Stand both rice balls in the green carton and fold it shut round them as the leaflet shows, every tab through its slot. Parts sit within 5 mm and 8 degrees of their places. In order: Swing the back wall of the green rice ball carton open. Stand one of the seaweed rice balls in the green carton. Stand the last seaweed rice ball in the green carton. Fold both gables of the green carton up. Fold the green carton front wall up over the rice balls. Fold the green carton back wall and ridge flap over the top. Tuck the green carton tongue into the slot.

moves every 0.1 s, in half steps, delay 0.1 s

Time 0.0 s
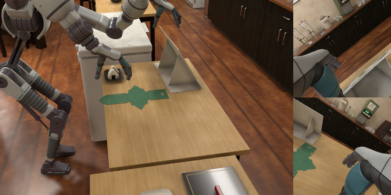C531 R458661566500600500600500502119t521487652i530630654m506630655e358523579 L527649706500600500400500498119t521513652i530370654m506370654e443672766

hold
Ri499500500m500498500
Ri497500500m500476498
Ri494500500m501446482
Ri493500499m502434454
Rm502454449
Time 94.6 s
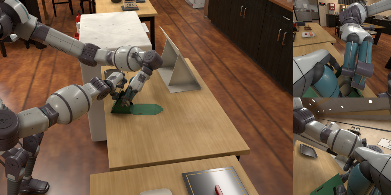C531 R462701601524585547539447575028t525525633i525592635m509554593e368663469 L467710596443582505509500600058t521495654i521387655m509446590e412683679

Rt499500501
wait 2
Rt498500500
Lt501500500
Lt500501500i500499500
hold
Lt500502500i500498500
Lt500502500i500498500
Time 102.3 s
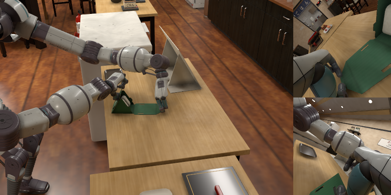C531 R463701601524585547539447575028t524524633i525592635m509554593e369663469 L519726592528596497506501600008t524463633i526424635m509445581e414680677

R491494487 L493494499497500459500
R483490471t499498502i499502502 L493496499497500459500
R475486457501502502500t496495508i498505507 L493498499495502460500
R471486452504506507500t495492513i497507511e462478461 L491498500495502460500
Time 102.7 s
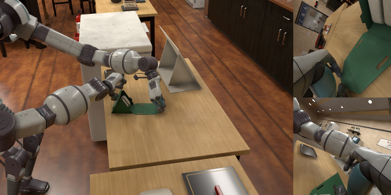C531 R460699595524585547539447575032t523522636i524595639m509554593e364662465 L518725592555584495507501600008t524463633i526424635m509445581e405689688

R479486459507514514500t498492515i498509516e468472465 L491498500497500459500
R486492469511520521500t502490512i499506511e475474474 L491498500497500459500
R493496474513522525500t503490506i500509505e480478479 L494500501497500459500
R496498475514522527500t502490502i500511501e481480481 L494496501497500463500
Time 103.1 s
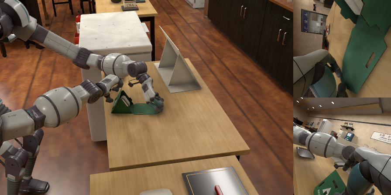C531 R456697588519584550556448565050t523509653i521605654m509554593e358656458 L518723592577564494507501600008t524463633i526424635m509445581e396697694

R495500473513524525500t500489500i500512500 L492480502498500474500
R493498474513524525500 L492458502498500483500
R492500472513524525500t498495500i500503500 L488446502500500487500
R493502474515524524500 L480438501499500485500
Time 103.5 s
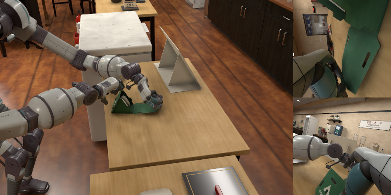C531 R455696583513582555573455551066t523499653i521617654m509554593e355654455 L516717592585553493507501600008t524463633i526424635m509445581e393699697

R494500471515524524500 L470434502498500479500
R491502473513522525500 L459436503498500470500
R491498473513522525500 L451440505497500463500
R492500472513524525500 L445446506498500461500
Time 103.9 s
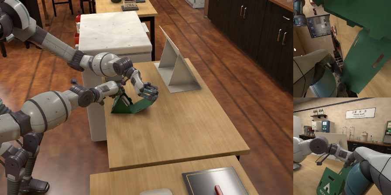C531 R453696577507578562589467531068t521498653i521618654m509554593e346658452 L508701593594534492508501600008t524463633i526424635m509445581e385704702

R495500473512524523500 L440454506497500459500
R494500476512524523500 L437460505497500459500
R493502474513524525500 L435468504497500459500
R492502472513524525500 L435472504497500459500
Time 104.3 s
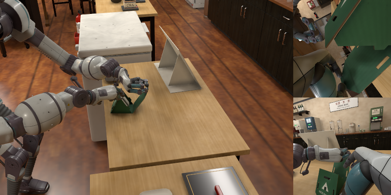C531 R452696572505573568598482511068t521498653i521618654m509554593e341661451 L495690594600505492508500600008t524463633i526424635m509445581e370713704

R492500472512522523500e479498490 L434482503498500461500
R494500476511520521500e484494490 L435490504497500463500
R495502482508514516500 L436496506498498470500
R497500490506510511500 L437498505498498479500
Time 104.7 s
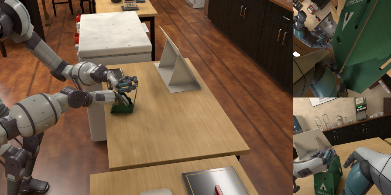C531 R450696567505568573600496497068t521498653i521618654m509554593e337660449 L483686595598482491509500600008t524463633i526424635m509445581e357720704

R497500495 L441502504498500488500
R499500498 L445506503
L457508504
L470508502
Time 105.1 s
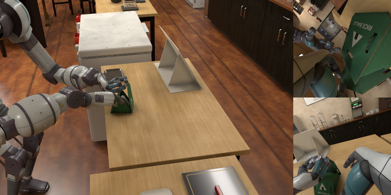C531 R450696566505567574600500494068t521498653i521618654m509554593e336660449 L471687595596475492509500600008t524463633i526424635m509445581e344725703

L485506501
hold
L500502500
hold
R502502504t500501500i500499500 Lt501497499i501505498
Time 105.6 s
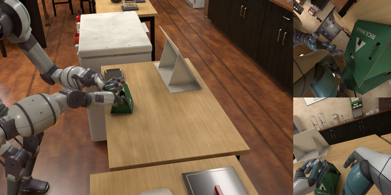C531 R450696566505567574600500494068t521498653i521618654m509554593e336660449 L468687596596475492509500600008t524462633i526424635m509445581e339726703

R512512514 Lt501495499i501506498m500499499
R523524527 Lm500499498
R538540543 Lt501494498i501507497
R546550555500498500500
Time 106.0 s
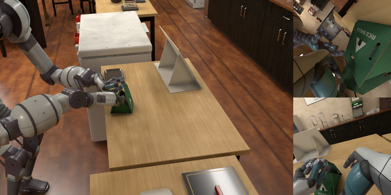C531 R453700570505567574600500494066t521499653i521617654m509554593e342666454 L468687596596475492508500600008t524462633i526424636m509444580e339727703

R548552558
R545550553500498500500
R530544545e536532540
R515536537e522528529
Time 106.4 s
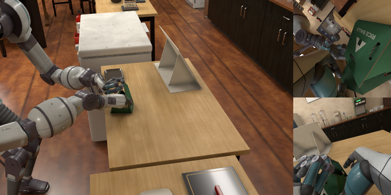C531 R462709581503567574600500496066t521499653i521617654m509554593e350673462 L468687596596475492508500600008t524462633i526424636m509444579e339727703

R505528531e512526523
R500526527 Lt501496498i501505497m500500499
R501514515 Lt500499499i500502499m500500499
Lt500501500i500499500m500500501
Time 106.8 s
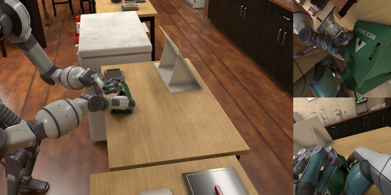C531 R464716588503567574600500496066t521499653i521617654m509554593e354679468 L468687596596475492508500600008t524462633i526424635m509444579e339727703

Lm500500501
Lt500501500i500498500
Lt501502500
Lt500504500i499497500
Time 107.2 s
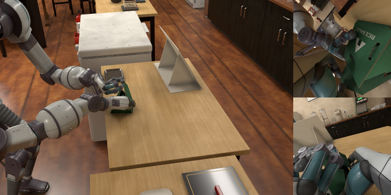C531 R464716588503567574600500496066t521499653i521617654m509554593e354679468 L468687596596475492509500600009t523463633i526423635m509444580e339726703

Lt501508502i499493500m500501504
Lt500508500i499491500m500501508
Lt500504500m500501509
Lm500500507
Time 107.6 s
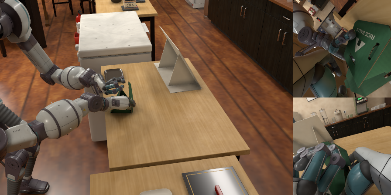C531 R464716588503567574600500496066t521499653i521617654m509554593e354679468 L468687596596475492509500600021t524471634i525414635m509445586e339726704

Lm500500505
Rt500502500i500498500 Lm500500503
Rt500505500 Lm500500502
Rt500508500
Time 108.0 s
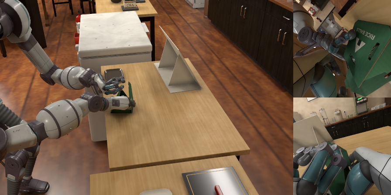C531 R464716588503567574600500496065t521500653i521616654m509554593e354679468 L468687596596475492509500600022t524471634i525413635m509446592e339726703

Rt500501500i500496501
Rt500503501i500491501m500500498
Rt500507501i500487501m500499496
Rt501509501i501489501 L498498501
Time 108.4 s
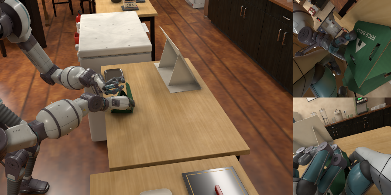C531 R464716588503567574600500496061t521502653i521613655m509555593e354679468 L468687596596475492509500600022t524471634i525413635m509446593e339726703

Rt500511500i501492500m500500496 L485484501
Rt500510500i501494500m500500496 L473472505501500502500
R497500499m500500496 L476474510501502511500e498494517
Rt500510500i500492500m500500496 L484480513500504522500e517482529
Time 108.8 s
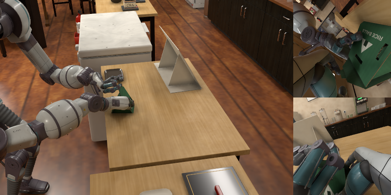C531 R464716588503567574600500496051t522508654i522606655m509554587e354679468 L464684596597476492509500600022t524471634i525412635m509445593e338726705

R497500499i500491500m500500496 L493486513498506530500e535470542
R496500500m500500496 L497488515498508535500e547462548
Ri501491499m500500496 L498492519499508537500
R496500502t500508499i501490499m500501497 L498490519499508537500
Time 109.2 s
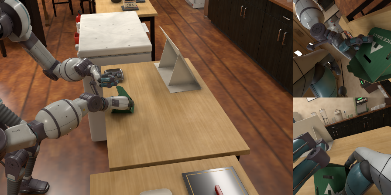C531 R463716588503567574600500496049t522510654i521605655m509554582e353679467 L463682599599495488512503599022t524471634i525412635m509445593e344721712

R496500502t500509499 L500492518499508537500
Rt500511499i501489500m500502499 L499494516500510538500
L499496516500510538500
Rt500512500i501488498 L500496518499508537500
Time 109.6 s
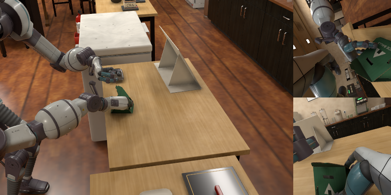C531 R463716588503567574600500496049t522511653i522604655m509555579e353679467 L462682602596522482517508598022t524471634i525412635m509445593e355711723

L498500519499508537500e541450535
L497502520500510538500e538450534
L497504520500510538500
L497506520499508537500
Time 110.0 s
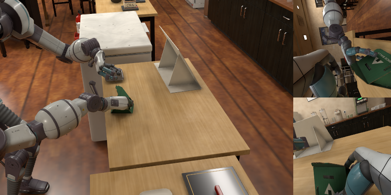C531 R462716588503567574600500496048t522511654i522603653m509556579e353679467 L460683606584549475520515597022t524471634i525412635m509445593e365698732

L496508518499508537500
L495510521499508537500
R500500500 L497508520499508537500
L498508517500508536500
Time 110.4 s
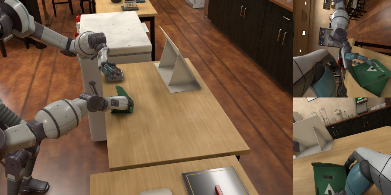C531 R463716588503567574600500496048t522511654i522603653m509556579e353679467 L458686610566569470521521595022t524471634i525412635m509445593e370690737

L497506513500508531500
L498506510499506523500
L499504507500502513500
hold
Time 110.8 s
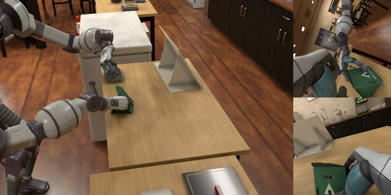C531 R463716588503567574600500496048t522511654i522603653m509556579e353679467 L457687613551579467521526594022t524471634i525412635m509445593e372688737

hold
hold
Lt501500501i500499502m500500501
Lt501507509i499490511m499499514
Lt501521518i501475518m498486539
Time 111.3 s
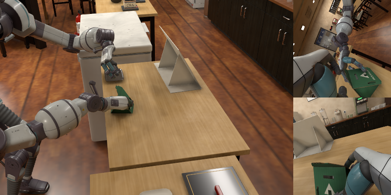C531 R462716588503567574600500496048t522511654i522603653m509556579e353679467 L457687613549581467520526594023t524472635i525411637m508446594e373687737

Lt498535517i502467515m497450556
Lt498533508i505474506m498435544
Lt497519500m500448519
Lt499508498i503494498m500473501
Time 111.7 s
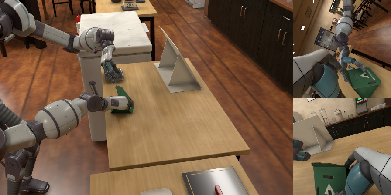C531 R462716588503567574600500496048t522511654i522603653m509556579e353679467 L457687613549581467520526594106t523509653i528374655m505390655e373687737

Lt499503499m500486499
Li501497499
hold
hold
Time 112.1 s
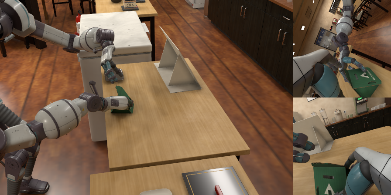C531 R462716588503567574600500496048t522511654i522603653m509556579e353679467 L457687613549581467520526594119t522513652i530374655m506370654e373687737

hold
hold
hold
hold
hold
hold
hold
hold
hold
hold
hold
hold
hold
hold
hold
hold
hold
hold
hold
hold
Rt501512499i500489499
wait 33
L509512500499502503500
Rt499511499 L518522500
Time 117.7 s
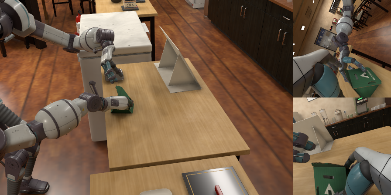C531 R462716588503567574600500496048t522511653i522603653m509556579e353679467 L457687613549581467520526594119t522513652i530372654m506370654e373687737

L518522500
L512516501
L507512501
L504510498
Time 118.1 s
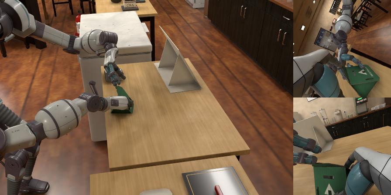C531 R463716588503567574600500496048t522511653i521603653m509556579e353679467 L460692613548581467521527594119t522513652i530372654m506370654e373689735

L504510498
L504510498
L502510499i500498499
L500508500
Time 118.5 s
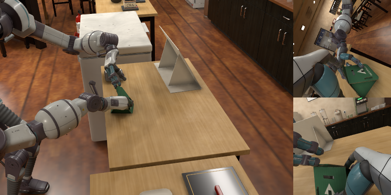C531 R462716588503567574600500496048t522511653i521603653m509556579e353679467 L461693613548581466521527594119t522513652i530372654m506370654e373689735

L496508500
L494508501i500497499
L495510503i501496499
L496512502
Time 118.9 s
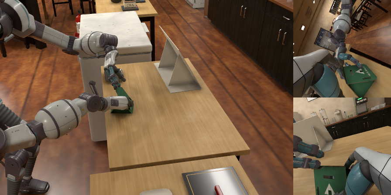C531 R462716588503567574600500496048t522511653i521603653m509556579e353679467 L460695613548581466521527594119t522514652i529371654m506370654e372690735

L500514500
L504516498
L506516499501500497500
L508516498502500490500
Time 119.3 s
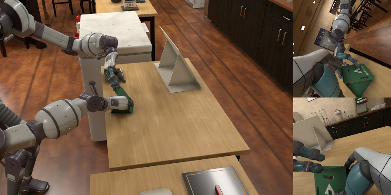C531 R462716588503567574600500496048t522511653i521603653m509556579e353679467 L460698613548581466521527594119t522514652i530367652m506370654e371691735

L509514500501498479500i501503501
L509510500500498469500i501504502
L506508499500500462500i501504502
L504506498499500460500i501505502
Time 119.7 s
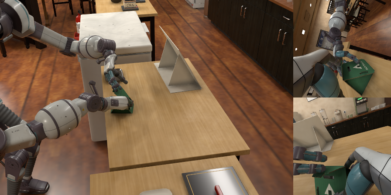C531 R462716588503567574600500496048t522511653i521603653m509556579e353679467 L462699613563569465526523594119t521514652i530368653m506370654e365693737

L502504499499500458500i501505502
L500502500499500460500
L501502502501498472500i501505502
L503504501502498486500
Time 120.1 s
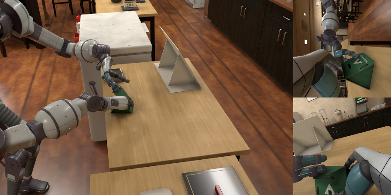C531 R462716588503567574600500496048t522511653i521603653m509556579e353679467 L463699613578552465531518593119t521514652i530369653m506370654e359696738

L504502500
L502500499502500504500
L497494499502500517500
L491490500504500529500
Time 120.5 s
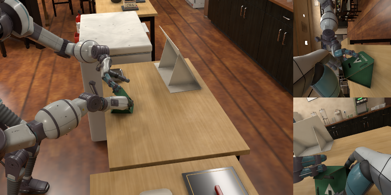C531 R462716588503567574600500496048t522511653i521603653m509556579e353679467 L462698613577554465530518594119t521514652i530372654m506370654e359696738

L487482500503500537500
L485476501504500538500i501500500
L489470501504500534500i501499500
L498468501501500529500i501498499
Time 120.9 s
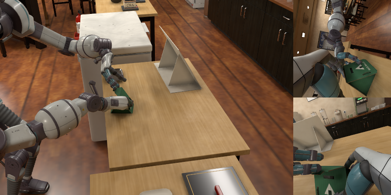C531 R462716588503567574600500496048t522511653i521603653m509556579e353679467 L459694613561572467524523594119t521514652i531373654m506370654e367691738

L512474498502500521500i500498499
L523484497500502513500i499497499
L528498497
L527508500501500502500
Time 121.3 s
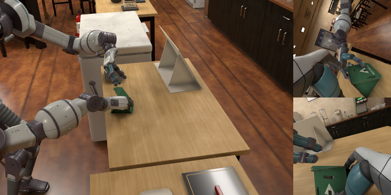C531 R463716588503567574600500496048t522511653i521603653m509556579e353679467 L462691613552578466522526594119t521514652i530373655m506370654e372689735

L518508500
hold
L500500500
hold
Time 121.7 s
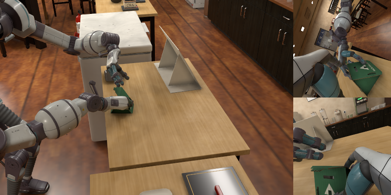C531 R462716588503567574600500496048t522511653i521603653m509556579e353679467 L465692613552579467522525594119t521514652i530371654m506370654e374690734

hold
L491502500500500496500
L482502500499500489500
L471502501498500483500
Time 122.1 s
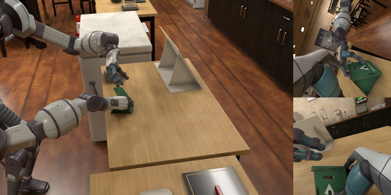C531 R463716588503567574600500496048t522511653i521603653m509556579e353679467 L463692613555577467523525594119t521514652i530371654m506370654e372690735

L465502502498500479500
L463508503499500480500
L470512502499500485500
L480516501500500491500
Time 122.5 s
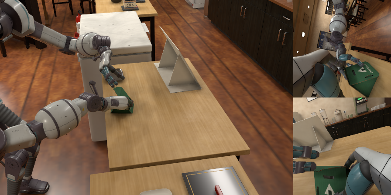C531 R462716588503567574600500496048t522511653i521603653m509556579e353679467 L456693613565568466526522594119t521514652i530370654m506370654e364691740

L491518500
L498512501499500498500e490508498
Le494506497
hold
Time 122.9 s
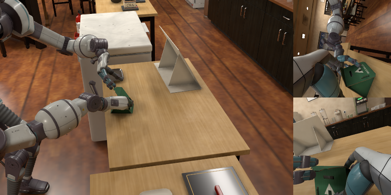C531 R463716588503567574600500496048t522511653i521603653m509556579e353679467 L455695613566567466526522594119t521514652i530370654m506370654e361692740

hold
hold
Rt498511500i501489500 L504498498502502508500
L506496499501502515500
L508496498501500515500
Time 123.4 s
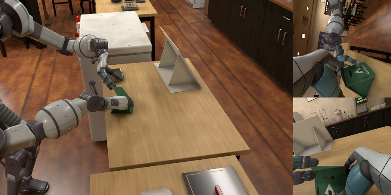C531 R462716588503567574600500496048t522512653i521603653m509556579e353679467 L455695613565568466526522594119t521514652i530370654m506370654e362692740

L506500499500500513500
hold
hold
hold
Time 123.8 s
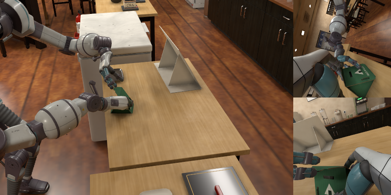C531 R462716588503567574600500496048t521511653i521603653m509556579e353679467 L456695613558574466524524594119t521514652i530370654m506370654e365691738

L504500498501500497500
L506502499500500496500
L506504499500500491500
L504506500499500485500
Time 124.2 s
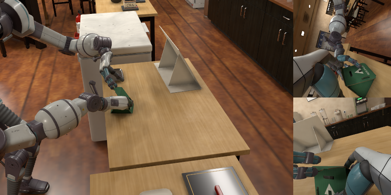C531 R462716588503567574600500496048t521511653i521603653m509556579e353679467 L457695613561572466526523594119t521514652i530370653m506370654e365692738

L504506500500498482500
L507508501499498485500
L509508500499498489500
L511512499501498493500i500503501
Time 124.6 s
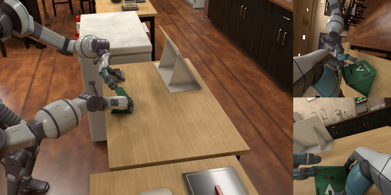C531 R462716588503567574600500496047t521512653i521603654m509556579e353679467 L458696613568564465528522593119t521514652i530368653m506370654e362693739

L512512498
L512510498
L506508499500500496500
L502508499500500491500i499500500
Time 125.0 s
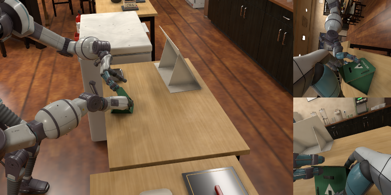C531 R463716588503567574600500496048t521512653i521603654m509556579e353679467 L460698612570563465528521594119t521514652i530371654m506370654e362694738

L500510500500500491500
L499510498500500491500i500499500
L500514500500500491500
L500516500499498489500
